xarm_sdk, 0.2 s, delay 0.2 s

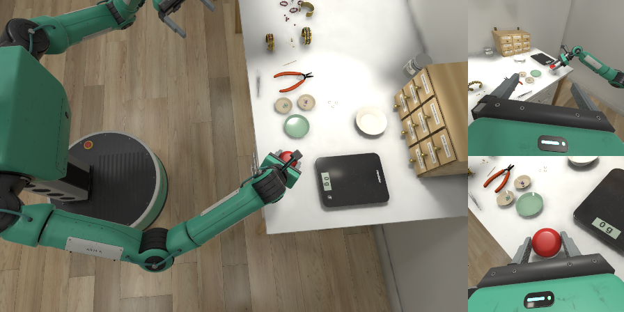R 842 -123 57, 46 54 -71, 77 -64 0, 60. L 592 251 284, 67 -70 -25, -73 -68 -4, 110. Camera 647 -383 962, 2 30 -95, 100 -9 -1
right.set_servo_cartesian([842.2, -123.5, 56.6, 179.6, -44.9, 50.2])
right.set_gripper_position(467)
left.set_servo_cartesian([591.8, 251.1, 284.1, -170.7, -75.6, -56.2])
left.set_gripper_position(850)

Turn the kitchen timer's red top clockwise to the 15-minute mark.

right.set_servo_cartesian([842.1, -122.6, 45.8, 179.6, -44.2, 37.9])
right.set_gripper_position(392)
left.set_servo_cartesian([592.8, 250.8, 283.6, -170.6, -75.5, -56.2])
